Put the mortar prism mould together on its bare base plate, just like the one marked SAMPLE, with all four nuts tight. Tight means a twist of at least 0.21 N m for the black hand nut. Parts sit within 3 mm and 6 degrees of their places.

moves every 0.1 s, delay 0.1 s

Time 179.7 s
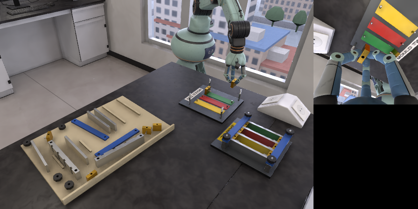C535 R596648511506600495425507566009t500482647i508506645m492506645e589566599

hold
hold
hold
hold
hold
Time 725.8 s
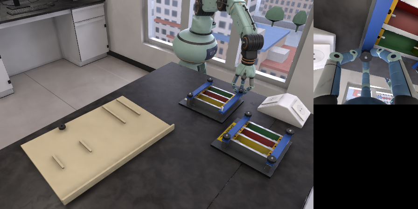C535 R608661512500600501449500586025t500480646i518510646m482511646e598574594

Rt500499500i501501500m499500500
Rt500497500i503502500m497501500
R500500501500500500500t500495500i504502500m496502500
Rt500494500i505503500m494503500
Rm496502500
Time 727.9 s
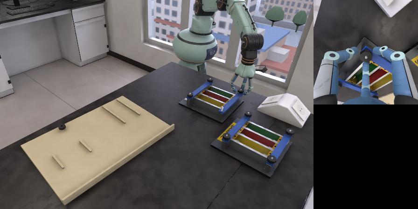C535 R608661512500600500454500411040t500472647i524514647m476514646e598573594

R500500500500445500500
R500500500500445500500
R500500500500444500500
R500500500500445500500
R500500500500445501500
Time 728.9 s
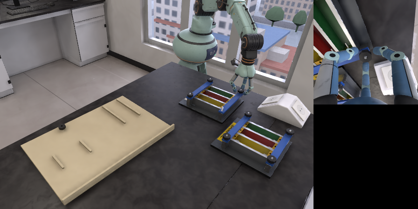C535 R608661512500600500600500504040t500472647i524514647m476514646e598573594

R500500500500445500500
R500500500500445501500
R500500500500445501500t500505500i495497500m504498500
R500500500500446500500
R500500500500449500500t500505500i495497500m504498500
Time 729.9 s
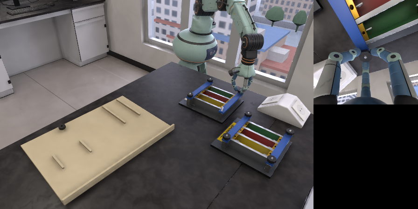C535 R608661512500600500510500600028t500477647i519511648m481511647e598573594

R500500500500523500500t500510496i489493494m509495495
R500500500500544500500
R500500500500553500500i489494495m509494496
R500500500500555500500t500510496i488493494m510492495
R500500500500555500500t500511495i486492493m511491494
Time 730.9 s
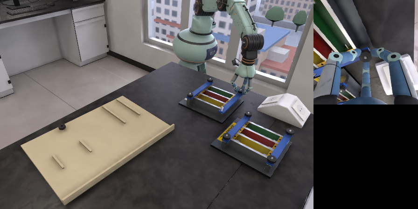C535 R608661512499600501598501478025t500479646i517511646m483511646e598574594

R499500500499555500500
R499500500499554500500
R500500501500554499500
R500500501500554499500
R500500500500555500500
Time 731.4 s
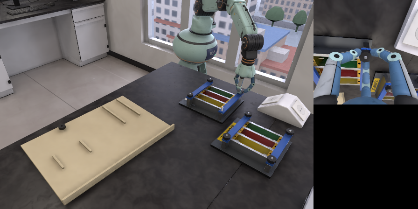C535 R608661512500600500530500405025t500480646i517511646m483511646e598573594

R500500501500556500500m511490493
R500500501500555500500
R500500501500554500500
R500500501500554500500
R500500501500555499500
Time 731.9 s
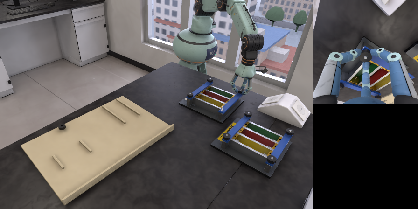C535 R608661512499600500433500426025t500480646i517511646m483511646e598574594

R500500501500556500500
R500499501500555500500
R501500500500554500500
R501500500500555500500
R501500500500555500500
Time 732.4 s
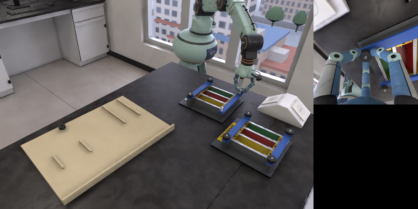C535 R608661512500600501402500521025t500479647i518511646m483511646e598574594

R501500500500555500500m510489494
R500500500500555500500
R500500500500551500500t500508497i489493495m508492496
R501500500500531500500t500503499i497498499m503498499
R501500500500511500500t500499500i501500500m500501500
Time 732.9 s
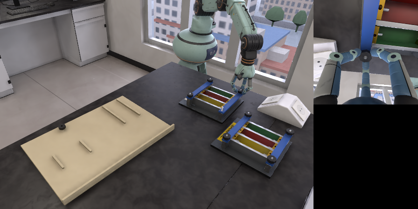C535 R607661512500600500462500593025t500479647i517511646m482511646e598573594

Rt500497500i503501500m498502500
R500500500t500495500i504502500m496502500
Rt500493500i505503500m493502500
Rt500496500m495501500
Ri502501500
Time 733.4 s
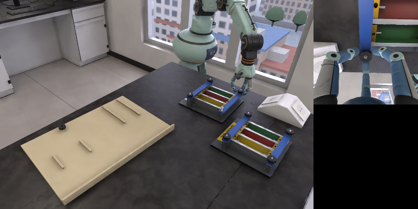C535 R608661512500600500466500594038t500473647i523514647m477514646e598573594

hold
hold
R500500500500477501500
R500500500500454501500
R500500500500447500500
R500500500500446500500
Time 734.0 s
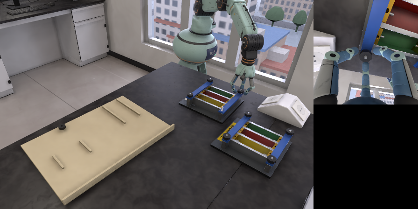C535 R608661512499600500436499577040t500472647i524514647m476514646e598573594

R500500500500445500500
R500500500500445500500
R500500500500445500500
R500500500500445500500
R500500500500446500500
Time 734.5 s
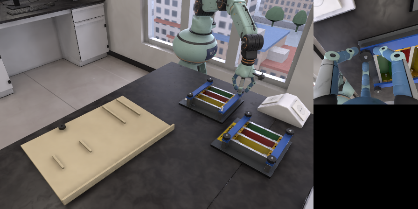C535 R608661512500600500401500484040t500472647i524514647m476514646e598573594

R500500500500446500500
R500500500500445500500
R500500500500445500500
R500500500500446501500
R500500500500446501500
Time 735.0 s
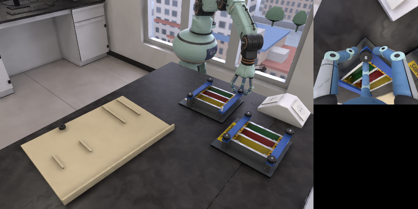C535 R608661512500600500464500407040t500472647i524514647m476514646e598573594

R500500500500445500500
R500500500501445500500
R500499500500445500500
R500500500500445500500
R500500500500445501500
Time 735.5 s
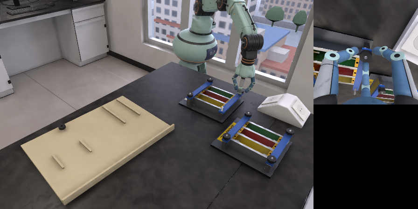C535 R608661512500600500562500422040t500472647i524514647m476514646e598573594

R500500500500445501500
R500500500500445500500
R500500500500445500500
R500500500500446500500
R500500500500445500500
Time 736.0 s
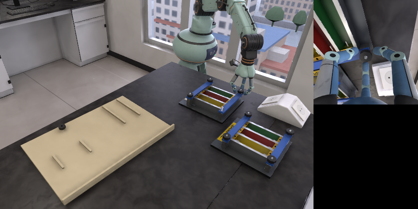C535 R608661512500600500599500514040t500472647i524514647m476514646e598573594

R500500500500446501500
R500500500500446501500t500506500i495497500m504498501
R500500500500445500500
R500500500500448500500t500506500i495497500m504498500
R500500500500469500500t500506500i495497500m505497500
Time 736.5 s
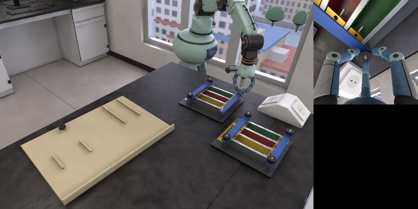C535 R608661512500600500537500593033t500476647i521512647m478513647e598573594

R500500500500489500500t500501500i495497500m505497500
Ri499499499
Rt500511495i489493494m511494494
Rt500520491i479488487m521489487
Rt500520491i478487487m521488487
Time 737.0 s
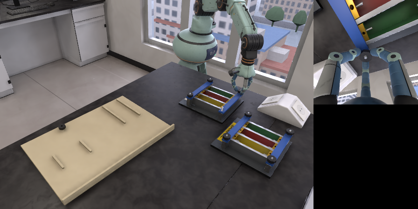C535 R608661512500600500510500600026t500478647i518510647m482510647e598573594

R501500501500504500500i479488488
R501500501500521500500
R501500500500540500500t500519491i478488487m521487487
R500500500500549500500t500521489i474488484m523485485
R500500501500551500500t500523488i471486482m525483483
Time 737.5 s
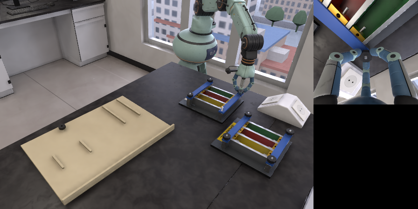C535 R608661512500600500549500587024t500480647i518509646m483511646e598573594

R500500501500551499500t500524487i470486481m526482481
R501500500500551499500
R501500500500551500500
R501500500500551500500
R501500500500551500500
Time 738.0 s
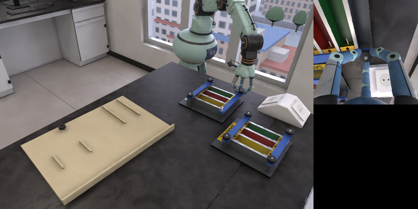C535 R608662512500600500600500509024t500480646i517509646m483511646e598573594

R500500500500550500500
R500500500500551499500
R500500500500551499500
R500499500500551500500
R500499500500551500500i471487481m526481481
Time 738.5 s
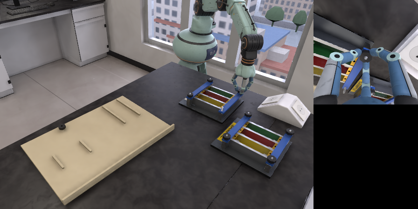C535 R608662512500600500565500424024t500480646i517509646m483511646e598573594

R500500500500551500500
R500499500500550500500
R500499500500551500500
R500499500500551500500
R499499500499545500500
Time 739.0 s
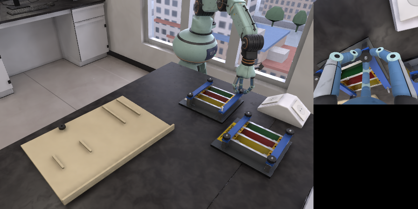C535 R608662512500600501474501403024t500480646i517509646m483511646e598574594

R499499500499539500500i469489481m525480481
R499499500500535500500
R499499500500531500500i468492481m524477481
R499499500500529500500
R500499500500526500500i466494481m522475481
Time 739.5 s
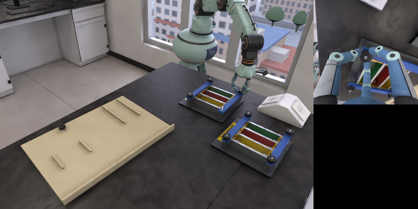C535 R608662512500600500420500440023t500481646i519505646m485514646e598574594

R499499500500516500500
Ri465498481m520471480
hold
Rt501522488i464500481m519469480
Rt501517492i471498486m517476485
Rt500506498i491499497m506493497
Rt500499500i501500500m499501500
Rt500497500i502502500m497501500
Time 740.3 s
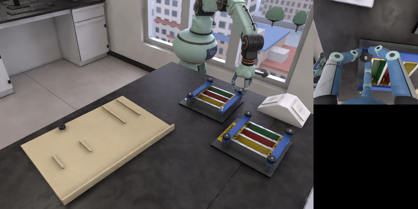C535 R608662512500600501410500456024t500481646i520503646m487516646e598574594

R500500500t500496499i503504500m495502500
R500500500500501500500t500493499i505507500m491501500
Rt500494500i505508500m492499501
Rt500497500i501507500m494497500
Ri499505500m497497500
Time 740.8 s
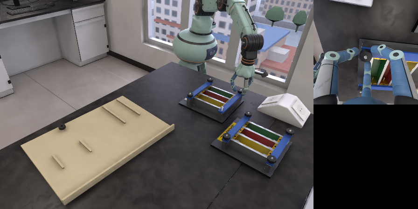C535 R608661512500600501410500457039t500473646i526509646m479517646e598574594

Rm499498500
Ri499501500
hold
hold
R500491500
R500483500
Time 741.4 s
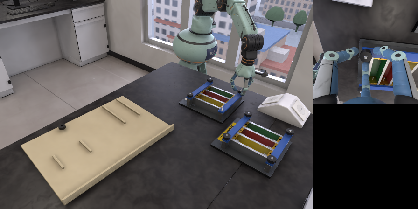C535 R608661512500600501410500457040t500472646i525514646m476514646e598574594

R500479500
R500480500
R500488500
R500496500
hold
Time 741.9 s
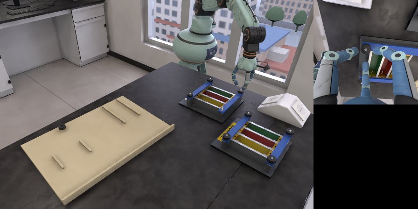C535 R608652512500600501410500457040t500472646i525514646m476514646e598570595

hold
B499500500
B493500500
B482500500
B470500500
B458499500
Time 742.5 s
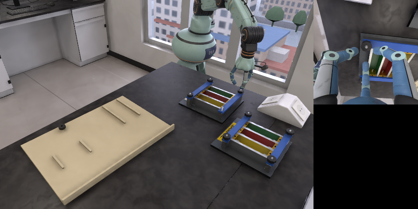C535 R605653515499600501410500457040t500472646i525514646m476514646e595570597

B448499499
B442499499
B439499500
B437499500
B439500500
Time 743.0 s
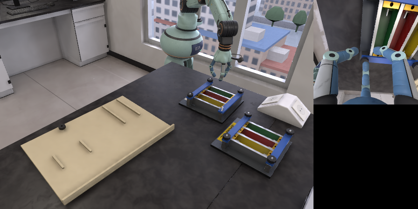C535 R581652535500600501409500457040t500472646i525514646m476514646e574570616

B442500500
B450499499
B458499499
R501502498500500500500 B469500500
B481500500
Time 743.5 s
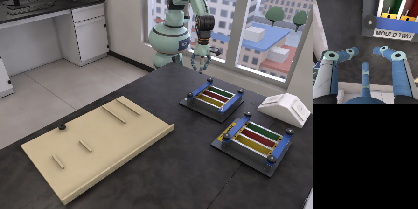C535 R560652554500600500409500458040t500472646i525514646m476514646e552570636

hold
B500498500
R502502498 B501496500
B500494500
B500491500
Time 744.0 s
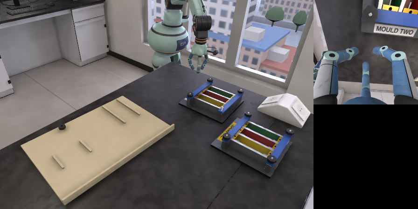C535 R557653554500600500409500458040t500472646i525514646m476514646e548569638

B500489500
B499487500
B499484500
B500481500
B501479500
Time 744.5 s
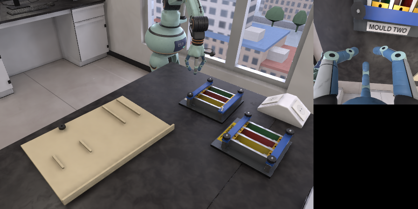C535 R552652550500600500409500458040t500472646i525514646m476514646e543569634

B501478500
B500476500
B500473500
B500471500
B501470500
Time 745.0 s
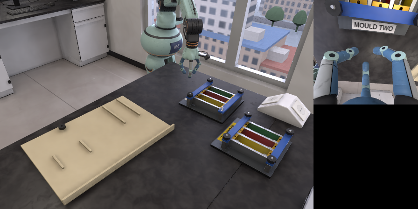C535 R543652540500600500409500458040t500472646i525514646m476514646e535569624

B501469500
B501468500
B500466500
B500464500
B501463500
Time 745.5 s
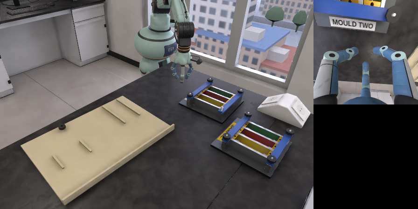C535 R532652526500600500409500458040t500472646i525514646m476514646e523569611

B501462500
B501462500
B501461500
B501461500
B500461500
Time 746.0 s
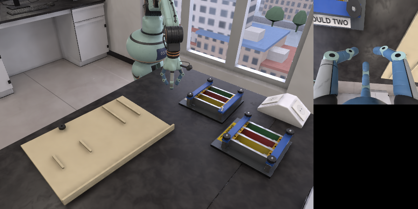C535 R518652510500600500409500458040t500472646i525514646m476514646e509569595

B500460500
B501460501
B501460501
B501461500
B501462499
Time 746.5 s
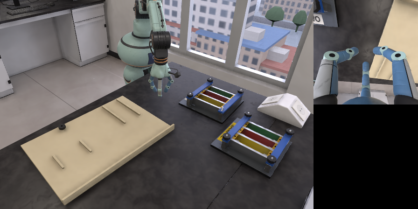C535 R503652494500600500409500458040t500472646i525514646m476514646e495569579

B500463500
B500463500
B501463500
B501465500
B501466500
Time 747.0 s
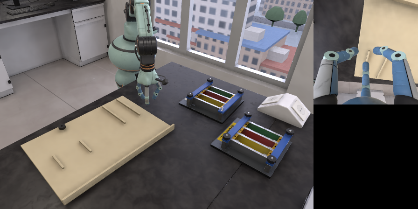C535 R489652478500600500409500458040t500472646i525514646m476514646e481569563

B500467500
B500469500
B500471500
B501472500
B501474500
